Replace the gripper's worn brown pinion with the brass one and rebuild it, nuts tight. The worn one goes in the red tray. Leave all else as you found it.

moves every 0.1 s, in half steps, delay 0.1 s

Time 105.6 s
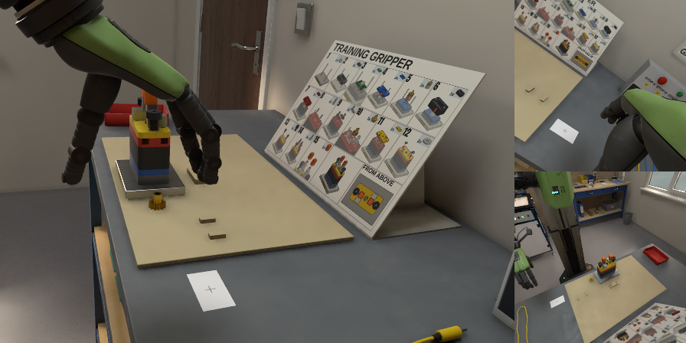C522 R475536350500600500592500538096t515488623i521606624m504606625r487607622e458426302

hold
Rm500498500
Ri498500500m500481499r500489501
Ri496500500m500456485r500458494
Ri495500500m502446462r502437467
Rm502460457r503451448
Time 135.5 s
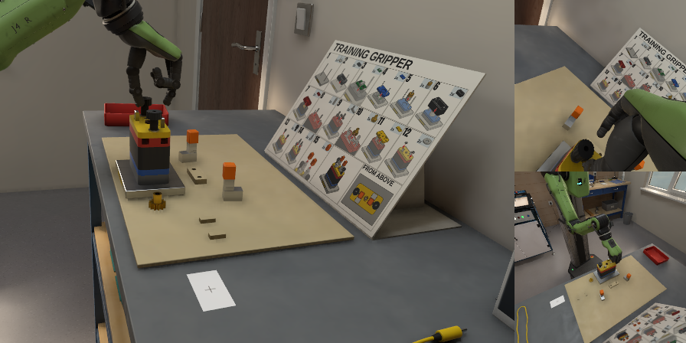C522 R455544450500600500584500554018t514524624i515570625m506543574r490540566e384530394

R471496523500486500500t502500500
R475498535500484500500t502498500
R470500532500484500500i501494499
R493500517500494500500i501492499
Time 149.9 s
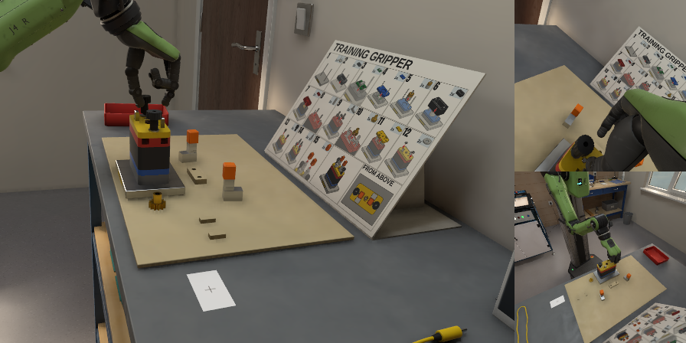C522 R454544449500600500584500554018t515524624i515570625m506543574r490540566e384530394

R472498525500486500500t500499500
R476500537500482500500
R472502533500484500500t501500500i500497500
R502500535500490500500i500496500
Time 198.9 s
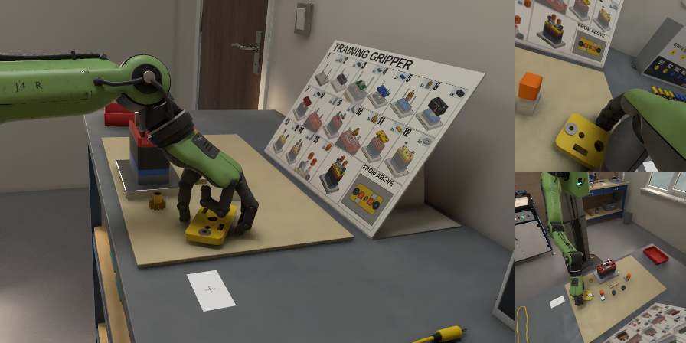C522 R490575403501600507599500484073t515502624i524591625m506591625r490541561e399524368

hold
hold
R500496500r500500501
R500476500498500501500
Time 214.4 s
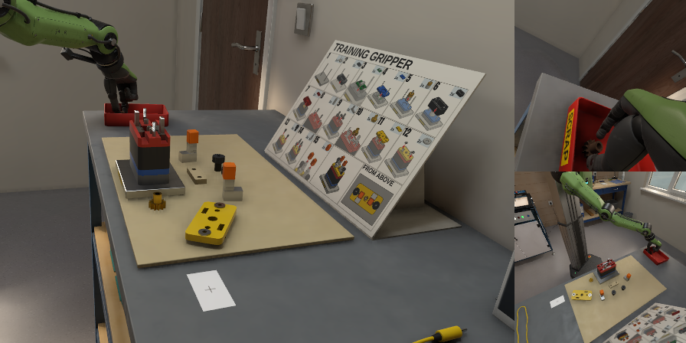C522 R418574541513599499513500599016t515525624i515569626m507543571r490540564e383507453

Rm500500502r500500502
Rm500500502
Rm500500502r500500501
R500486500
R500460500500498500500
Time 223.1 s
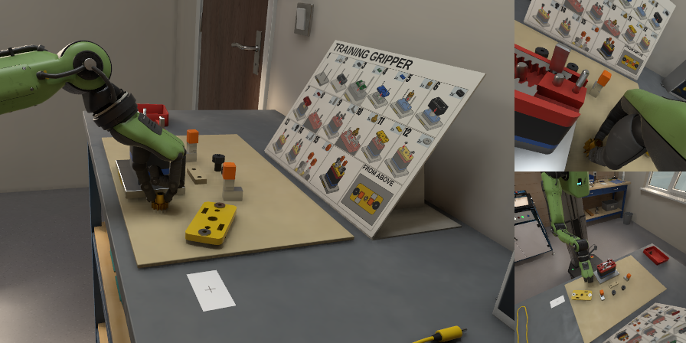C522 R466573417500600504599500512002t515536625i516561626m506544574r490540566e383533367

Rt500506498i500495498m500500497r500500497
hold
R498494501t501507498i501494499m500500497r500500497
R498480501m500500497r500500497
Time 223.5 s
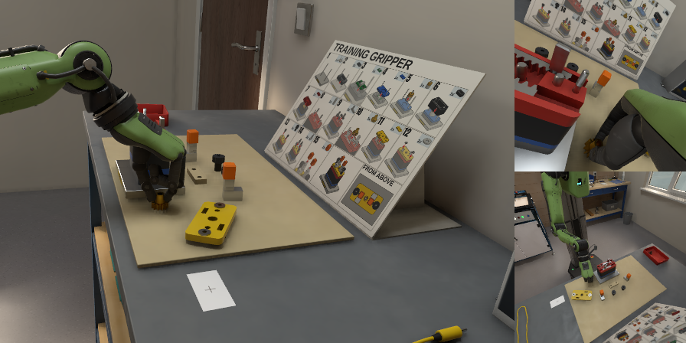C522 R466573417500600504599500512001t515536625i516561625m506544571r490540563e383533367

R500460500500504500500m500500497
R501436502500506500500
R501418502500508500500m500500497r500501498
R501406502500508500500
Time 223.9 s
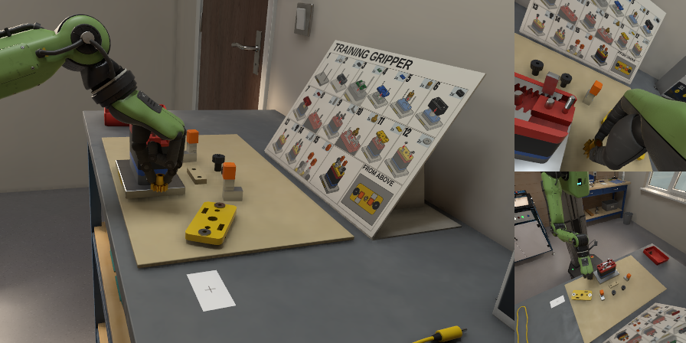C522 R466561417500600505600500508001t515536625i516560626m506544568r490541560e386532368

R497406511
R488412531498494501500
R481432554498480501500
R473458577500470500500
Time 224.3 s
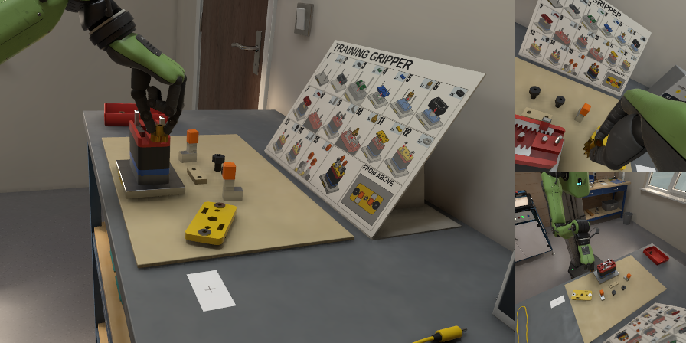C522 R464543423500600504599499513001t515536625i516560626m506544566r490541559e391529374

R468482589501464502500
R468496587500462500500
R475510570500470500500
R484528543500482500500
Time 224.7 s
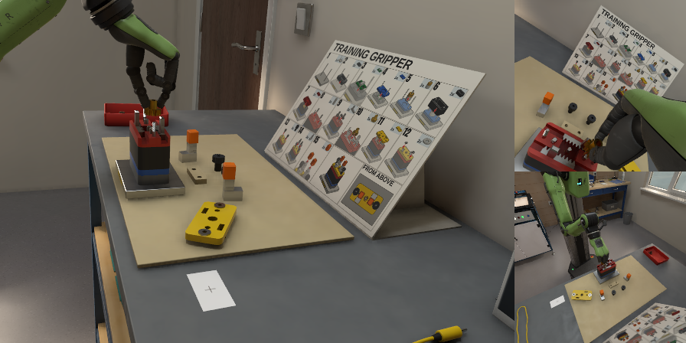C522 R458541440499600504593500537001t515536625i516560626m506544566r490541559e387530388

R492530521500492500500
R496518507
hold
R498500501500500500500
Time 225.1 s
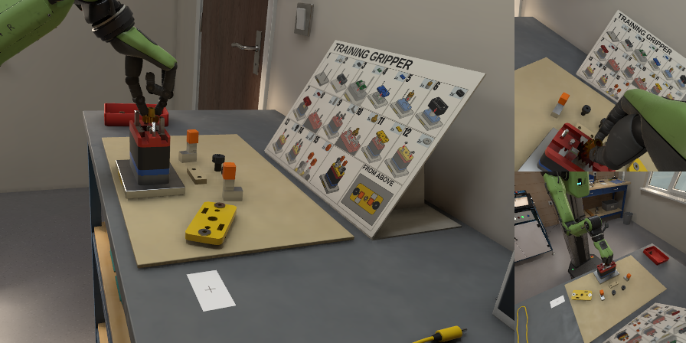C522 R457545442498600504591500541001t515536625i516560626m506544566r490541559e385530389

hold
R498502501499498498500
R498506501497492497500
R498508501495492497500
R499508502
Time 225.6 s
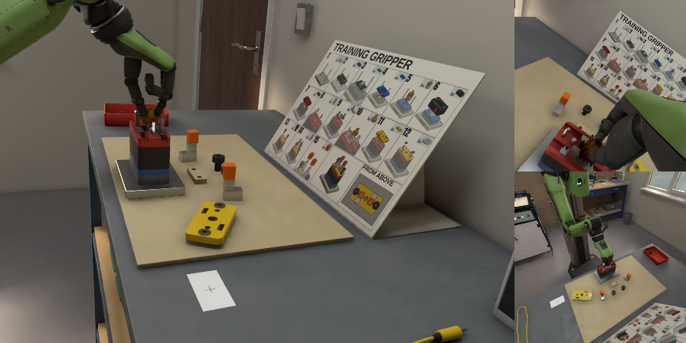C522 R457546442500600502590499544001t515536625i516560626m506544566r490541559e385531389

R499510502
R500510500
R499506498496494499500
R498502501493486496500
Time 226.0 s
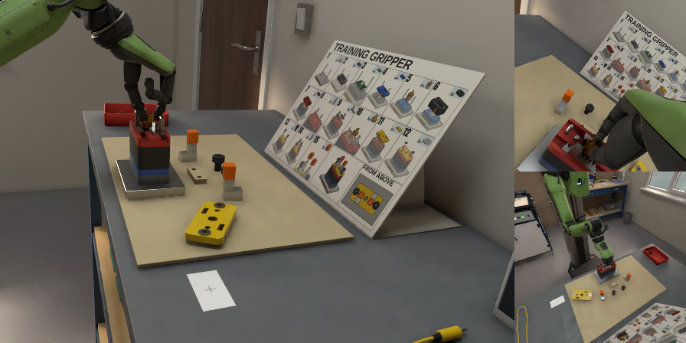C522 R457548442500600501589500545001t515536625i516560626m506544566r490541559e384531389

R498502501493486496500
Rt502506498i500494498r500501500
R500502500
R500504500
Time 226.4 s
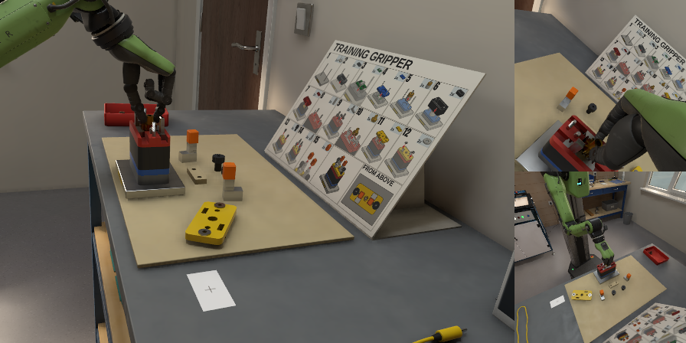C522 R457548442502600497586500552001t516536625i516560626m506544566r490542559e384531389

R500506500
R500508500
R498510501
R498514499
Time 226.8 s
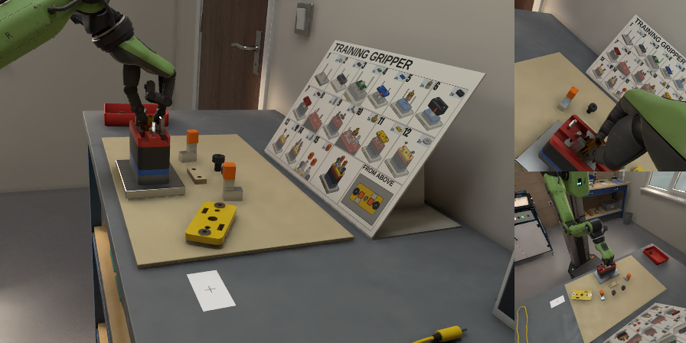C522 R457549442502600497586500552001t516537624i515561626m506544566r490542559e383531389

R499514498
R500500500
hold
hold
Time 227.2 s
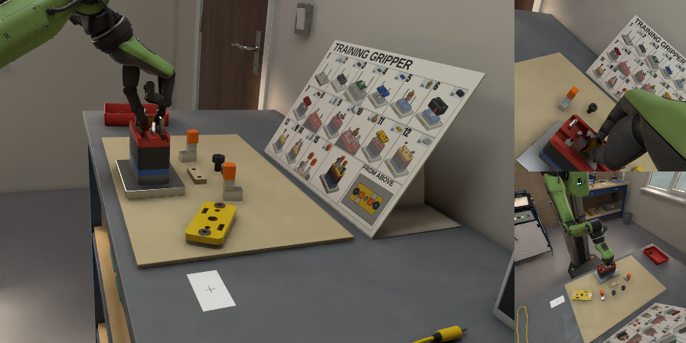C522 R457549442502600497586500552001t516537624i515561626m506544566r490542559e384531389

hold
hold
hold
Rt500505499i501493498
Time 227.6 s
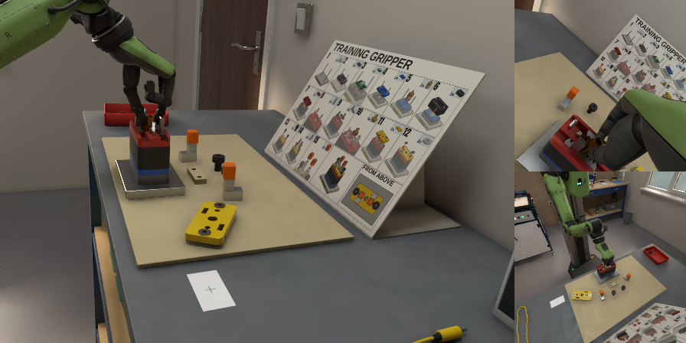C522 R457549443502600497586500552001t516537624i515561626m506544566r490542559e384531389

R499502498
R499500498
R499498498
R499496498
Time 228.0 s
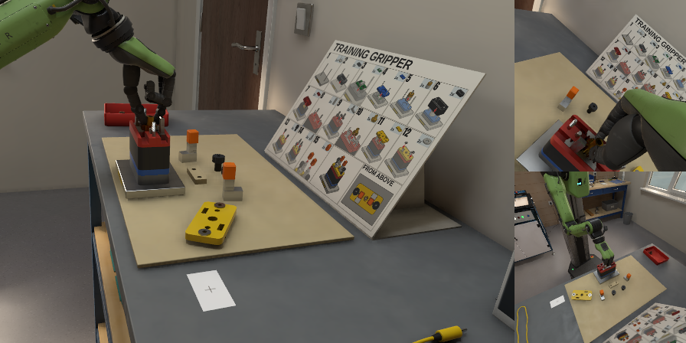C522 R457549442502600497586500551001t516537624i515561626m506544566r490542559e384531389

R500496500
R500496500
hold
hold
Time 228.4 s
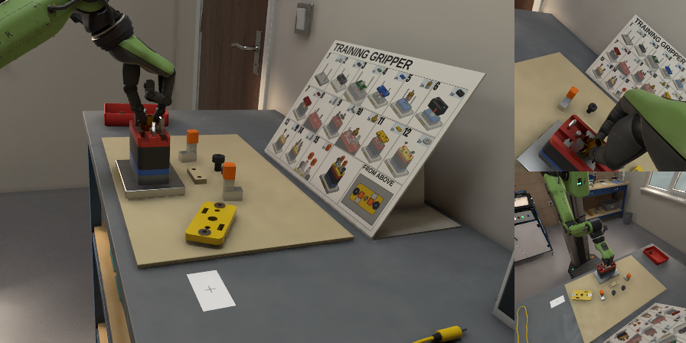C522 R457549442502600497586500551001t516536625i515560626m506544566r490542559e384531389

hold
R500500500499498498500
R500500500495494497500
R500498500493490498500
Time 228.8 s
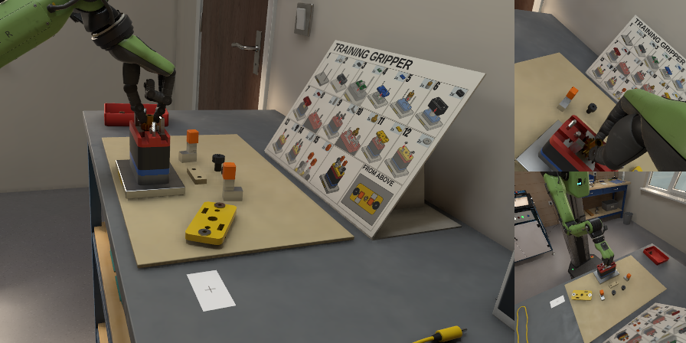C522 R457549442503600496585500552001t516536625i515560626m506544566r490542559e384531389

R501498502495492497500
R499500502
R498504501
R500506500
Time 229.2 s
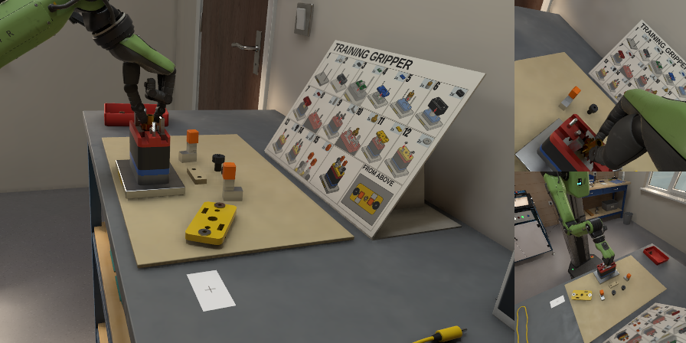C522 R457549442504600494583500556001t516536625i515560626m506544566r490542559e384531389

R500508500
R500510500
R500510500
R500510500
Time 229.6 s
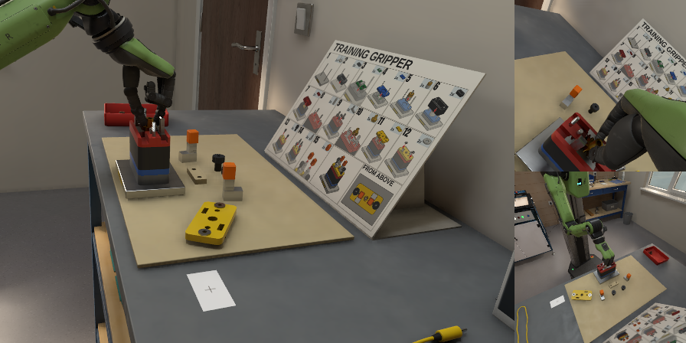C522 R457550442504600494583500556001t516536625i516560625m506544566r490542559e383531389

hold
hold
hold
Rt500504499i501495499
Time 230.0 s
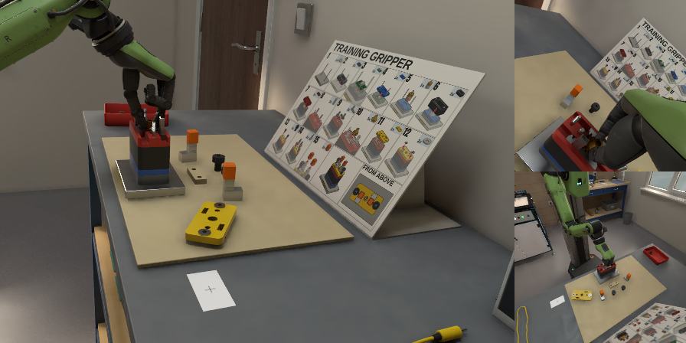C522 R457551442504600494583500556001t516536625i516560625m506544566r490542559e383531389

Rt500501500i500499500
Rt500499500i500501500
Rt500498500i499502500
Rt500496500i499504500
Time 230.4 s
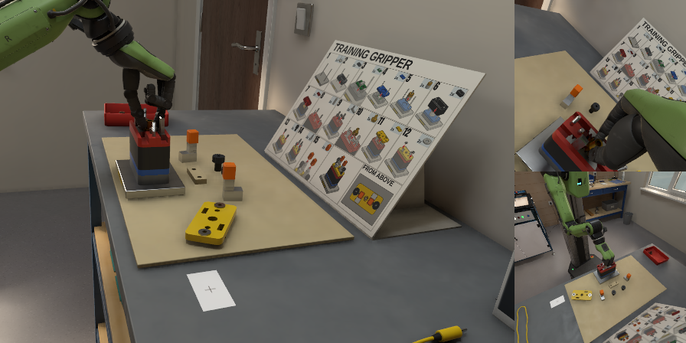C522 R457551442504600494583500556002t516535625i516561626m506544566r490542559e383531389

Rt500494500i499505500
Rt500490500i500509500m500500502r500499503
Rt500489500i500509500m500501504r500499505
Ri500508500r500499505
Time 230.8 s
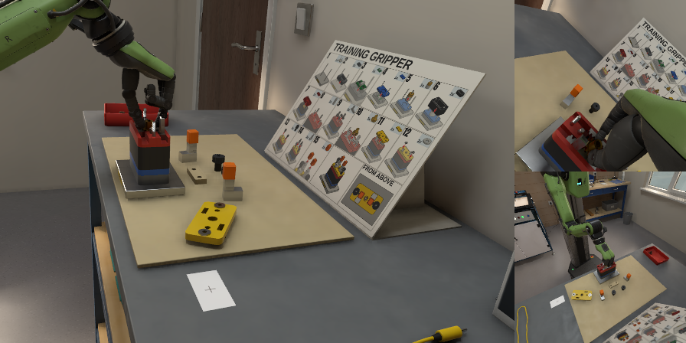C522 R457551442504600494583500556011t516530624i515567625m506544567r490541561e383531389

Rt499492500m500500502r500499504
Rt499492500i499506500m500500502
Rt500499500i500502500m500499504
R500498500t501508500i500496500m500499501r500500498
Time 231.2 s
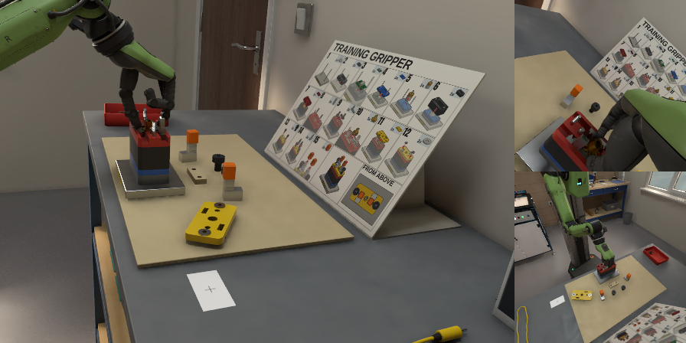C522 R457551442504600494583500556020t515523624i516570625m506545571r490540566e383531389

R502476499502504501500m500499498r500500497
R507456494502510501500r500500497
R522460475502520501500i500497500m500500497r500500497
R537476455502528501500t499495501i499501501m500500502r500500503
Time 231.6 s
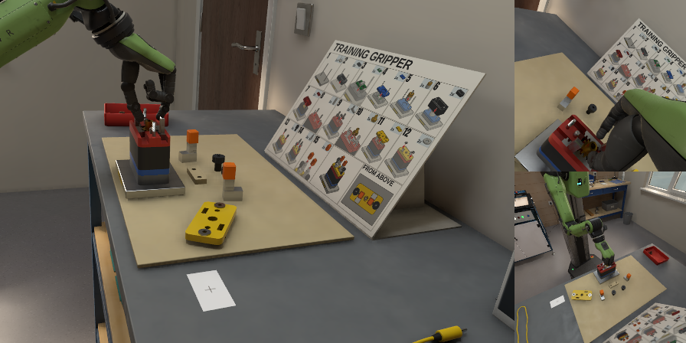C522 R458545441503600495585500552008t516531624i516566625m506543570r490540563e386530388

R546490444503534503500m500500502
R549498441505536503500
R549504439504536501500m500500502
R549510439504534499500m500500502
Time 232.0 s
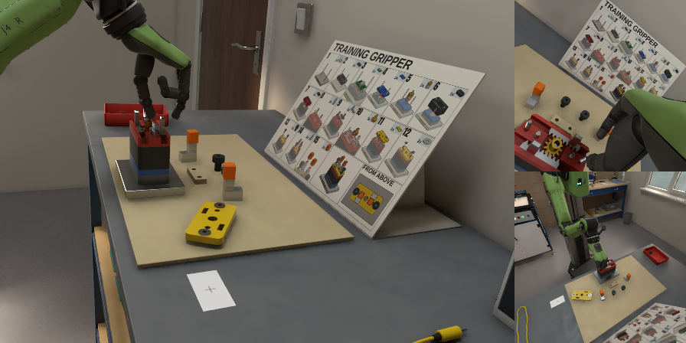C522 R467544430500600498596500529014t515527625i515567626m506543571r490540566e393527380

R547516442504534499500m500500502
R547520442504532501500m500501502
R547522440504532501500
R547522440504530499500
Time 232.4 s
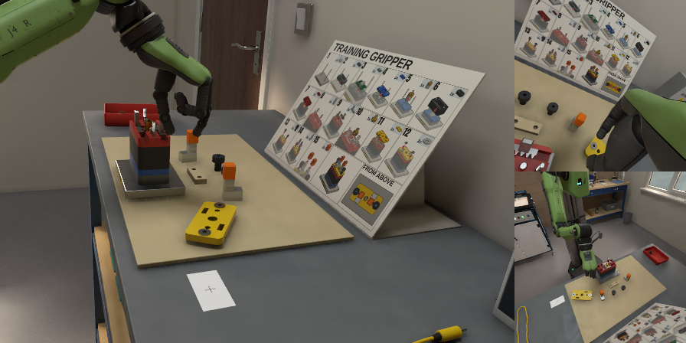C522 R477547418500600501600500505014t515526625i515568626m506543574r490540566e398525373

R545524442504528499500
R543528443504526499500
R536540452504522499500
R528552462504514499500
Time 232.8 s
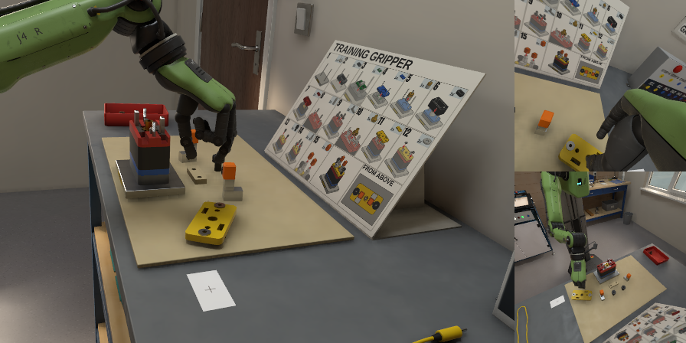C522 R487553406501600504599500484015t515526625i515567626m506544574r490540566e402522368

R515558479504506499500
R503550491
R499530498
hold
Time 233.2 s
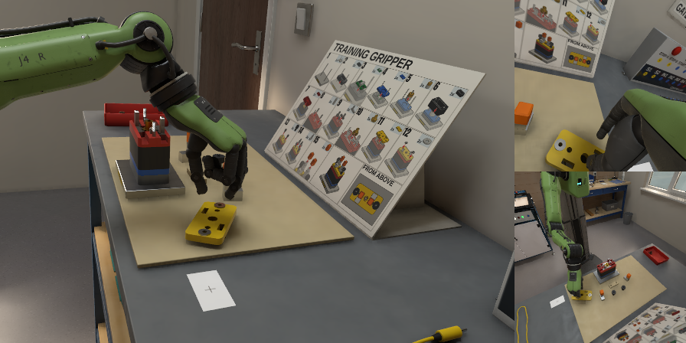C522 R490565402501600507598501480015t515526625i515567626m506544574r490540566e400523367

hold
hold
R499500498499500498500
hold
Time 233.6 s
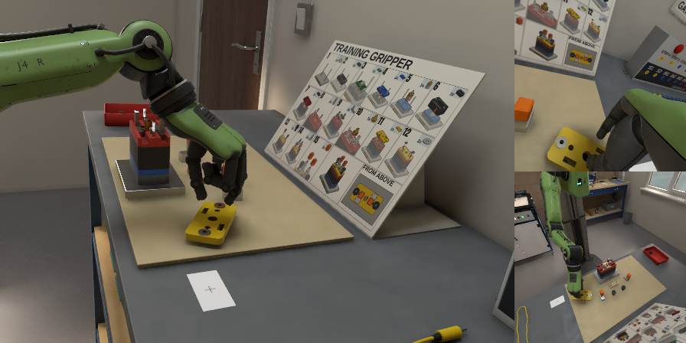C522 R490565402501600507598500480015t515526625i515567626m506544574r490540566e400523367

Rt500495501i500506501m500501503
R499498502500500500500t500483502i501515502m499506524
Rt500475501i503525501m498529545
Rt500469497i506525499m501556543
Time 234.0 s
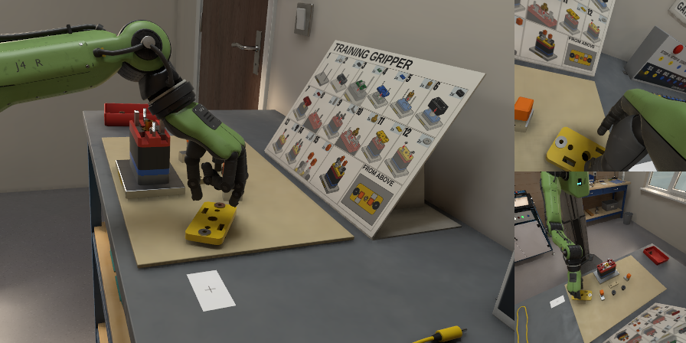C522 R490565402501600507598500480042t515511627i518584628m505550601r490540566e400523367

R500500500i504515498m502553524
Ri504508498m500527505
Rt500495499i503508498m500512500
Rm500507500
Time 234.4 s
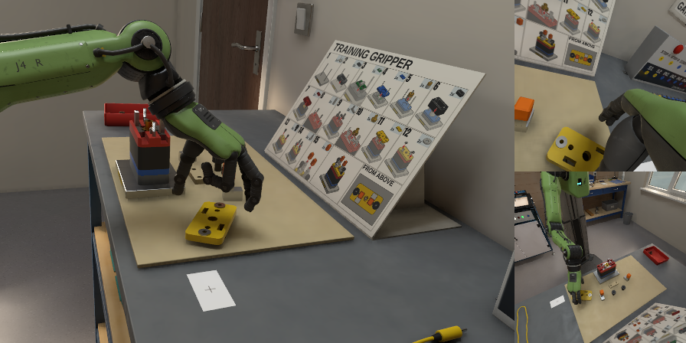C522 R490565402501600507598500480096t515489623i523602625m506601625r490540566e400523367

hold
hold
R500512500500498500500t500504501i500496501m500495499
R501526502500496500500t500511501i500488501m500488499
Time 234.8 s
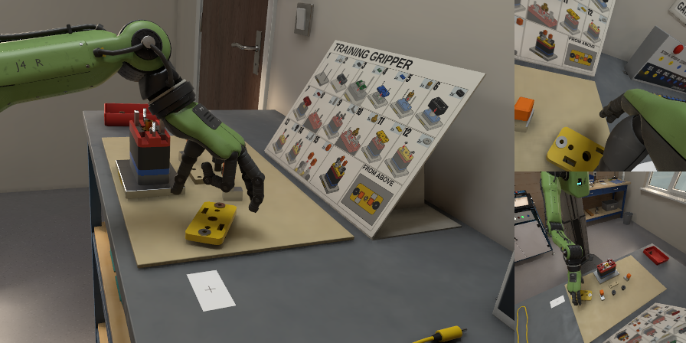C522 R490566402502600507598500481096t515489623i524604625m506605625r490540566e400523367

R501534502500496500500t500513501i500487501m500488500
R501532502500496500500t500506500i500496499m500494500
R498532501500496500500t500504500i500497500m500496501
R498528501500496500500t500505500m500497500r500500499
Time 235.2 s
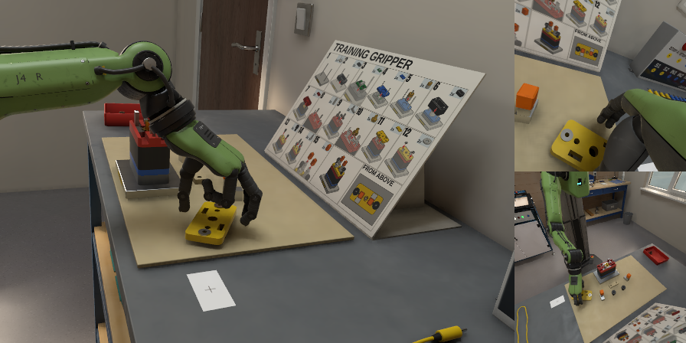C522 R490573403501600507599500484078t515500624i524594625m506594625r490540566e399524368

R498518501t500502500r500500501
R500506500r500500501
hold
hold
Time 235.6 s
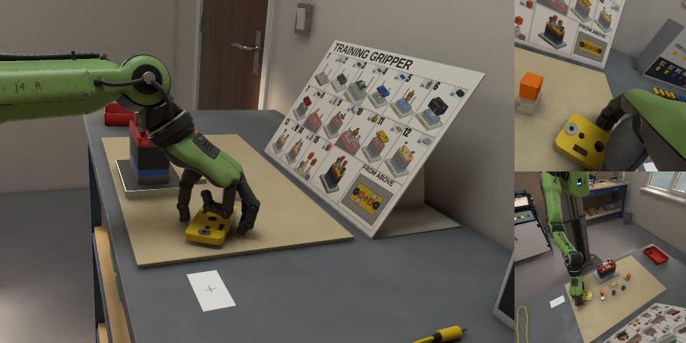C522 R490575403501600507599500485074t515503624i524591626m506591625r490540567e399524368

Rt500504500i500497500m500496500r500500499
Rt500505500i500496500m500495500
Rt500505500m500495500
Rt500505500i500496500m500495500
Rt500505500i500496500m500495500
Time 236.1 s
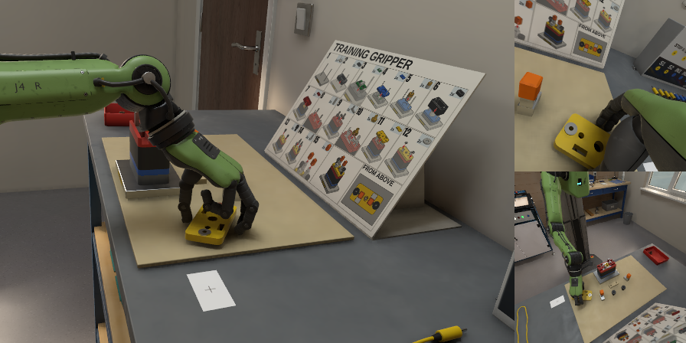C522 R490575403501600507599500485064t515507624i524587626m506586625r490540566e399524368

Rt500504500i500496500m500495500
Rt500504500i500496500m500495500
Rt500504500i500496500m500495500
Rt500499500i500495500m500495500
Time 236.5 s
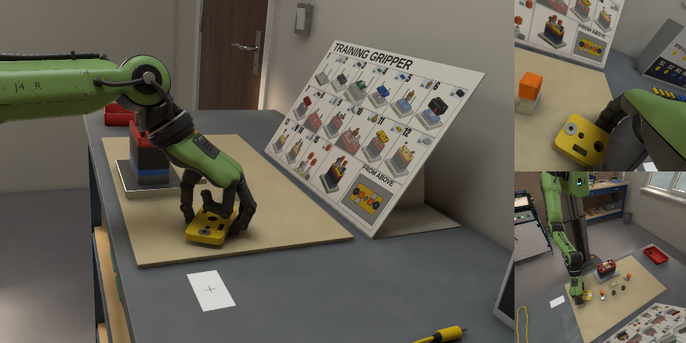C522 R490575403501600507599500485054t515512624i524582626m506580625r490540566e399524368

Ri500495500m500500501
R500498500i500495500m500501500
R500490500i500498500
R500478500500502500500t500511499i500496499m500494498r500500499
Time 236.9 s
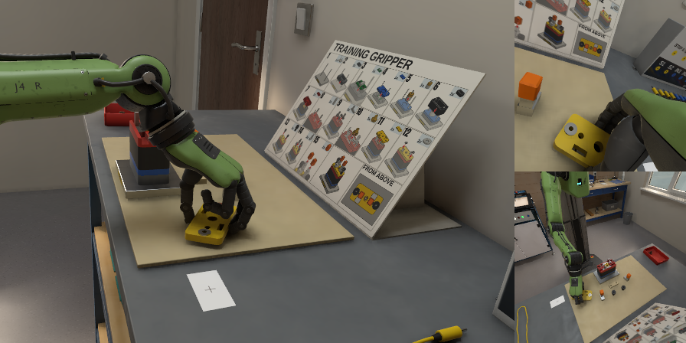C522 R490575403501600507599500485053t515510624i524577626m506579626r490540566e399524368

R499458502500506500500t501521497i499492498m500489497r500500497
R497438505500506500500t502527496i499488498m500487497
R489428514t502521496i499488498m500488498r500500497
R480424525500500500500t501515496i499489498m500490498r500500497
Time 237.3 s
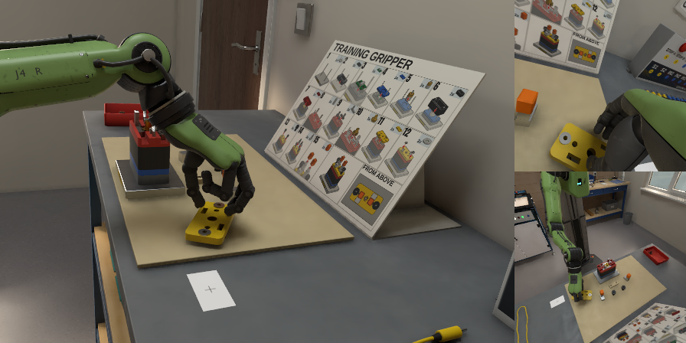C522 R489565403501600507598500481020t516533621i523567624m506567623r490540563e400523367

R505520494t498493504i501500502m500500503r500500503
R514552483t498490505i501502503m500501504
Rt498493504i501501502m500500503r500500504
Rt500502500i501496500m500496500
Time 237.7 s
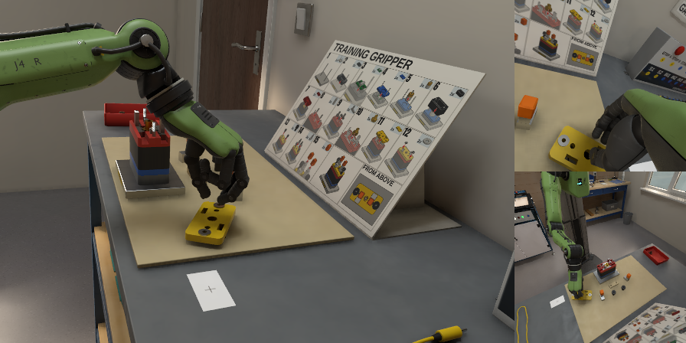C522 R490565403501600507598500482018t515531624i523564626m506564625r490540565e400523367

Rt500506500i500494500m500494500
Ri500495500m500495500
Rt500504500i500495500m500495500
Rt500504500i500494500m500495500
